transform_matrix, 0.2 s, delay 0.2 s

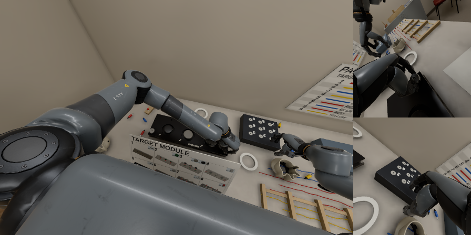R 451 -399 106, 0 1 -100, 100 2 0, 52, tips 17 12 124, 27 81 124, 6 81 125, -13 40 67. L 386 -173 59, 0 0 -100, 9 100 1, 13, tips 16 -26 123, 25 -67 125, 6 -44 71, -13 -40 63. Base. Head 17 57. Camera 117 20 686, 52 16 -84, 29 -96 0
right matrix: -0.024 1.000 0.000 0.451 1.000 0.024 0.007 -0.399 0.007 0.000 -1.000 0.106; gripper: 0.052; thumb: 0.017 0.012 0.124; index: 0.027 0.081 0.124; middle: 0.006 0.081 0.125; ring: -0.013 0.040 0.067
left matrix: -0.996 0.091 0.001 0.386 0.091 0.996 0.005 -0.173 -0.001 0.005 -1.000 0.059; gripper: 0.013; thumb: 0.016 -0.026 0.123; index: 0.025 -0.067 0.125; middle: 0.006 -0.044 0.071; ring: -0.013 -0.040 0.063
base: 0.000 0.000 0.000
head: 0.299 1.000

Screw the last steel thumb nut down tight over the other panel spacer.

right matrix: -0.024 1.000 0.000 0.451 1.000 0.024 0.006 -0.399 0.006 0.000 -1.000 0.106; thumb: 0.017 0.013 0.124; ring: -0.013 0.040 0.068
left matrix: -0.901 0.434 0.003 0.385 0.434 0.901 0.002 -0.174 -0.002 0.003 -1.000 0.059; gripper: 0.000; thumb: 0.018 -0.033 0.122; index: 0.024 -0.056 0.122; middle: 0.006 -0.044 0.066; ring: -0.013 -0.040 0.059
